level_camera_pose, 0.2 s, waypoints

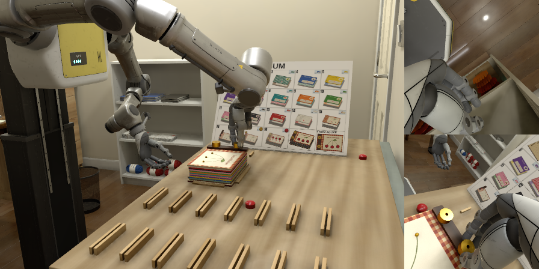R 91 276 973, -1 100 -2, -12 2 99, 15, tips 16 34 134, 26 66 135, 6 64 133, -11 44 67. L -150 446 1363, 87 34 -34, 32 -94 -12, 14, tips 16 -36 134, 25 -66 136, 6 -66 135, -11 -67 131. Base. Camera 1198, -1 25 97, 100 4 0
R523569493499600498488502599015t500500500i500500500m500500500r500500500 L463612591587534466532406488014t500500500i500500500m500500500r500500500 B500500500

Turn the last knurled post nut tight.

R522569493500600500537500593000t502522492i498488496m500494497r500500497 L463611591587534466532406488014
